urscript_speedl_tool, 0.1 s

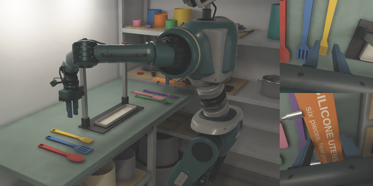R 183 615 1965, -1 99 11, 40 -9 91, 54. L -294 572 1343, -1 100 1, 52 0 86, 26. Base. Camera 694, 0 33 94, 100 0 0

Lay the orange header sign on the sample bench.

speedl(in_tool([-0.006, 0.088, 0.140, 0.24, -0.22, 0.33]), a=5) # right
rq_move(151) # right
speedl(in_tool([0.000, 0.000, 0.000, 0.00, 0.00, 0.00]), a=5) # left
rq_move(195) # left
set_base([0.000, 0.000, 0.00])
